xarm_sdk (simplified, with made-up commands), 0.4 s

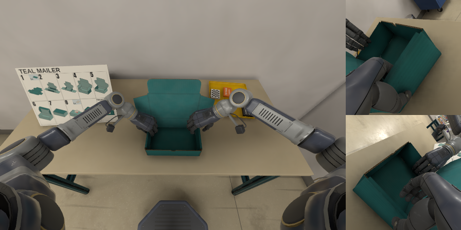R 449 -119 938, 12 6 -99, -17 99 4, 40, tips 15 19 124, 21 74 125, 4 74 125, -12 75 122, -27 77 109. L 470 119 879, 11 -10 -99, 36 93 -5, 3, tips 17 -41 122, 22 -61 126, 4 -56 124, -12 -54 122, -28 -56 109. Base. Head 0 52. Camera 109 0 1491, 61 0 -79, 0 -100 0
right.set_servo_cartesian([449.1, -119.4, 938.0, 177.5, 7.5, -170.8])
right.set_gripper_position(353)
right.move_thumb(15.0, 19.5, 124.0)
right.move_index(20.8, 74.5, 125.3)
right.move_middle(3.8, 74.2, 125.2)
right.move_ring(-12.0, 74.5, 121.5)
right.move_little(-27.3, 77.1, 109.3)
left.set_servo_cartesian([470.3, 119.2, 878.5, -176.9, 8.1, 159.5])
left.set_gripper_position(24)
left.move_thumb(17.4, -41.0, 122.4)
left.move_index(22.4, -61.3, 126.1)
left.move_middle(4.2, -56.3, 124.2)
left.move_ring(-12.0, -53.9, 122.0)
left.move_little(-27.6, -56.3, 109.2)
base.move(0.0, 0.0, 0.0)
head.move(0.0, 52.0)

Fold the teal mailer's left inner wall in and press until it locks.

right.set_servo_cartesian([425.6, -68.6, 989.8, 176.9, 5.4, -183.0])
right.set_gripper_position(356)
right.move_thumb(15.1, 19.6, 124.1)
right.move_index(20.1, 74.0, 125.3)
right.move_middle(3.9, 74.3, 125.1)
right.move_ring(-12.0, 74.6, 121.5)
right.move_little(-27.3, 76.4, 109.3)
left.set_servo_cartesian([469.5, 119.8, 876.4, -177.1, 7.9, 159.2])
left.set_gripper_position(0)
left.move_thumb(17.6, -69.0, 107.4)
left.move_index(19.8, -39.4, 117.4)
left.move_middle(4.5, -49.4, 121.1)
left.move_ring(-12.1, -53.8, 122.0)
left.move_little(-27.5, -56.3, 109.2)
base.move(0.1, 0.0, 0.0)
